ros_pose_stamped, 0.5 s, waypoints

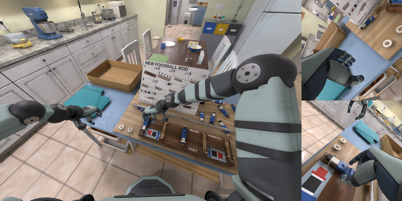R 444 7 902, -20 13 -97, 41 91 3, 20, tips 13 17 104, 12 62 105, 6 37 57, -8 35 50. L 438 289 938, -1 0 -100, -94 35 1, 38, tips 12 -14 104, 18 -65 105, 3 -65 105, -10 -65 102. Base. Camera 134 1 1412, 68 -2 -74, -2 -100 0
right_pose: {position: {x: 0.4438, y: 0.0068, z: 0.9024}, orientation: {x: -0.207, y: -0.971, z: -0.042, w: 0.114}}
right_gripper: {position: 0.0198}
right_thumb: {thumb_x: 0.0133, thumb_y: 0.0172, thumb_z: 0.1040}
right_index: {index_x: 0.0123, index_y: 0.0625, index_z: 0.1050}
right_middle: {middle_x: 0.0056, middle_y: 0.0367, middle_z: 0.0571}
right_ring: {ring_x: -0.0083, ring_y: 0.0345, ring_z: 0.0505}
left_pose: {position: {x: 0.4379, y: 0.2891, z: 0.9383}, orientation: {x: 0.572, y: -0.821, z: -0.003, w: 0.003}}
left_gripper: {position: 0.0383}
left_thumb: {thumb_x: 0.0124, thumb_y: -0.0140, thumb_z: 0.1044}
left_index: {index_x: 0.0176, index_y: -0.0650, index_z: 0.1049}
left_middle: {middle_x: 0.0035, middle_y: -0.0648, middle_z: 0.1053}
left_ring: {ring_x: -0.0104, ring_y: -0.0650, ring_z: 0.1022}
base: {forward: 0.0000, left: 0.0000, turn_left: 0.000}

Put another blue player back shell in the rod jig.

right_pose: {position: {x: 0.4697, y: -0.1260, z: 0.9357}, orientation: {x: -0.503, y: -0.856, z: -0.071, w: 0.099}}
right_gripper: {position: 0.0208}
right_thumb: {thumb_x: 0.0125, thumb_y: 0.0163, thumb_z: 0.1040}
right_index: {index_x: 0.0123, index_y: 0.0630, index_z: 0.1050}
right_middle: {middle_x: 0.0056, middle_y: 0.0367, middle_z: 0.0621}
right_ring: {ring_x: -0.0083, ring_y: 0.0339, ring_z: 0.0550}
left_pose: {position: {x: 0.4374, y: 0.2885, z: 0.9387}, orientation: {x: 0.572, y: -0.821, z: -0.003, w: 0.003}}
left_gripper: {position: 0.0385}
left_thumb: {thumb_x: 0.0123, thumb_y: -0.0137, thumb_z: 0.1045}
left_index: {index_x: 0.0176, index_y: -0.0651, index_z: 0.1049}
left_middle: {middle_x: 0.0035, middle_y: -0.0648, middle_z: 0.1054}
left_ring: {ring_x: -0.0104, ring_y: -0.0648, ring_z: 0.1022}
base: {forward: -0.0002, left: 0.0001, turn_left: 0.000}
